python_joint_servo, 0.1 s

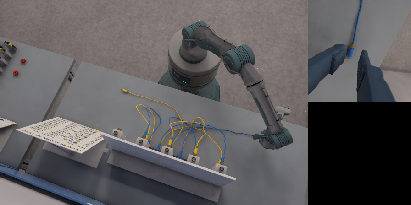R joints -62 50 61 13 84 -52, 278 592 77, -32 -12 -94, -88 -34 34, 26. Torso joints 50. Base. Camera 866 412 1437, -27 -26 -93, -60 80 -5
arm.servo_j([-1.089, 0.866, 1.067, 0.224, 1.474, -0.907])
arm.gripper.move(0.026)
torso.move(0.050)
base.move(0.000, 0.000, 0.000)

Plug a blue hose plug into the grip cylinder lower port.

arm.servo_j([-1.093, 0.890, 1.084, 0.223, 1.437, -0.935])
